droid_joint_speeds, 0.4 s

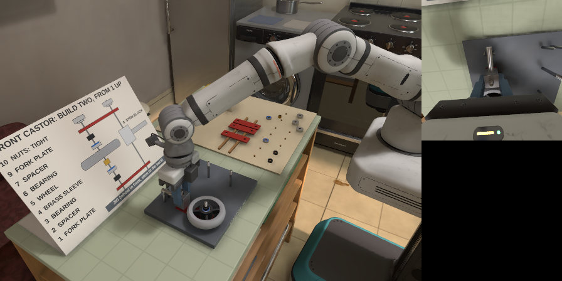R joints -53 59 58 0 62 47, 487 566 860, 0 0 -100, 10 -100 0, 29. Torso joints 480. Camera 87 975 1453, 48 -65 -59, -81 -59 -1

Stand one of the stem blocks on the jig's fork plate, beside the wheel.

[0.00, 0.01, -0.01, 0.00, -0.01, 0.00, 0.84, 0.000]
